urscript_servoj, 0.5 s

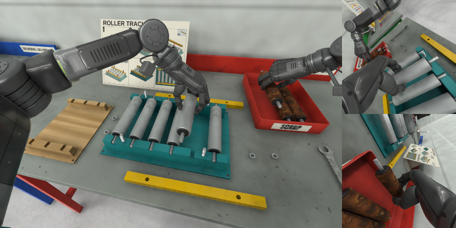R joints 93 30 -65 41 107 -72 -98, 728 -241 94, 50 3 -87, -5 100 0, 33, tips 15 22 124, 24 70 126, 6 70 125, -10 43 56, -22 41 51. L joints 106 31 -87 85 118 -68 -40, 523 43 127, -1 1 -100, 2 100 1, 33, tips 14 -20 124, 24 -67 126, 7 -68 125, -10 -42 56, -22 -42 51. Torso joints 184. Base. Camera 163 17 460, 69 16 -71, 20 -98 -3
servoj([1.6287, 0.5276, -1.1311, 0.7179, 1.8594, -1.2487, -1.7142]) # right
rq_move(167) # right
set_thumb([0.015, 0.022, 0.124]) # right
set_index([0.024, 0.070, 0.126]) # right
set_middle([0.006, 0.070, 0.125]) # right
set_ring([-0.010, 0.043, 0.056]) # right
set_little([-0.022, 0.041, 0.051]) # right
servoj([1.8570, 0.5479, -1.5170, 1.4793, 2.0669, -1.1918, -0.6995]) # left
rq_move(167) # left
set_thumb([0.014, -0.020, 0.124]) # left
set_index([0.024, -0.067, 0.126]) # left
set_middle([0.007, -0.068, 0.125]) # left
set_ring([-0.010, -0.042, 0.056]) # left
set_little([-0.022, -0.042, 0.051]) # left
set_torso([0.184])
set_base([0.000, 0.000, 0.0000])

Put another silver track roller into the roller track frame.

servoj([1.6080, 0.5276, -1.1557, 0.6745, 1.8942, -1.2292, -1.7762]) # right
rq_move(207) # right
set_thumb([0.017, 0.054, 0.114]) # right
set_index([0.022, 0.054, 0.121]) # right
set_middle([0.005, 0.055, 0.119]) # right
set_ring([-0.011, 0.042, 0.056]) # right
set_little([-0.021, 0.041, 0.051]) # right
servoj([1.8238, 0.4892, -1.5626, 1.4694, 2.0360, -1.1080, -0.6872]) # left
rq_move(206) # left
set_thumb([0.019, -0.052, 0.114]) # left
set_index([0.022, -0.049, 0.120]) # left
set_middle([0.005, -0.053, 0.119]) # left
set_ring([-0.010, -0.043, 0.056]) # left
set_little([-0.021, -0.041, 0.052]) # left
